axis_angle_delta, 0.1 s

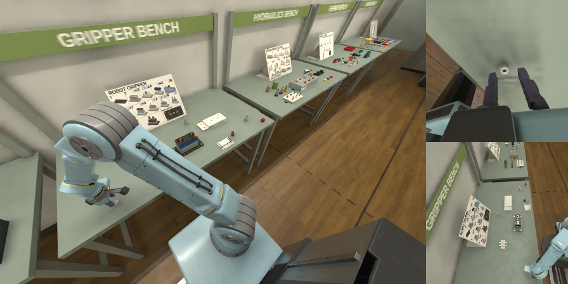R 452 337 41, 0 0 -100, 97 -26 0, 33. Base. Camera 2 135 666, 54 -42 -73, -62 -78 0

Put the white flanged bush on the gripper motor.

position: 0.0 -0.1 -0.4; rotation: 0.62 0.78 0.00 0.5
